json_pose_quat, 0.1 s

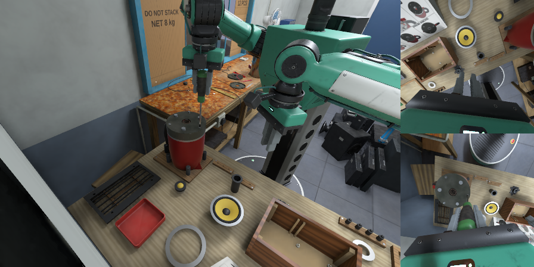R 577 48 365, 1 -1 -100, -73 69 -1, 29. L 501 284 297, 0 0 -100, -22 -98 0, 15. Base. Camera 837 516 602, -39 -69 -61, -88 46 4
{"right": {"position": [0.577, 0.048, 0.365], "rotation": [0.002, -0.397, 0.918, -0.004], "gripper": 0.029}, "left": {"position": [0.501, 0.284, 0.297], "rotation": [0.001, 0.994, -0.111, 0.000], "gripper": 0.015}, "base": [0.000, 0.000, 0.000]}

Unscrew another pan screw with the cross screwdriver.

{"right": {"position": [0.578, 0.047, 0.361], "rotation": [-0.002, -0.593, 0.806, -0.003], "gripper": 0.000}, "left": {"position": [0.502, 0.284, 0.297]}}
